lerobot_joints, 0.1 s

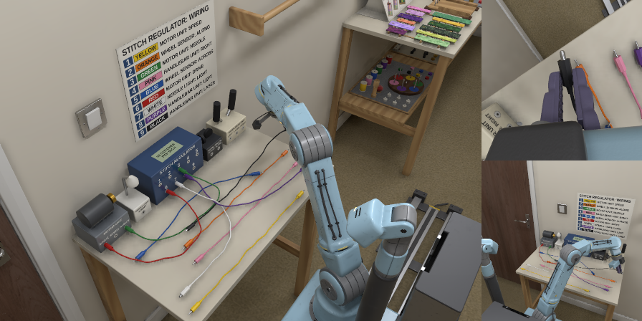R joints 20 27 -18 77 -41 85 56, 487 -356 955, -15 -38 -91, -93 37 0, 12. Torso joints 310. Base. Camera -134 749 1939, 44 -59 -67, -80 -59 -1
{"j1.pos": 20.5, "j2.pos": 26.9, "j3.pos": -17.8, "j4.pos": 77.3, "j5.pos": -40.7, "j6.pos": 84.8, "j7.pos": 55.8, "grip.pos": 16, "t1.pos": 309.7, "forward.pos": 0.0, "left.pos": 0.0, "turn_left.pos": 0.0}

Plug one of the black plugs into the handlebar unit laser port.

{"j1.pos": 21.7, "j2.pos": 24.3, "j3.pos": -18.8, "j4.pos": 78.6, "j5.pos": -41.1, "j6.pos": 85.6, "j7.pos": 53.7, "grip.pos": 0, "t1.pos": 309.7, "forward.pos": 0.0, "left.pos": -0.2, "turn_left.pos": 0.0}
